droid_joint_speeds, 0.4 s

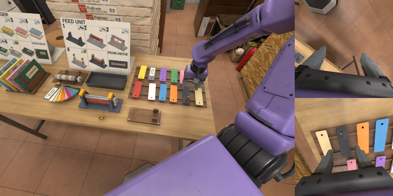R joints 161 28 -21 119 -19 -42 40, 392 -426 91, -1 0 -100, 57 82 0, 58. L joints 170 -10 -36 119 36 -70 -24, 371 416 254, 0 0 -100, 0 100 0, 94. Torso joints 717. Base. Head -27 56. Camera 113 -32 617, 50 -25 -83, -45 -89 0

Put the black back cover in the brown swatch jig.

[-0.34, 0.07, 0.06, -0.03, -0.20, 0.35, 0.03, 0.38, 0.00, 0.00, 0.00, 0.00, 0.00, 0.00, 0.00, 0.00, 0.000, 0.000, 0.000, 0.000, 0.00, 0.00]
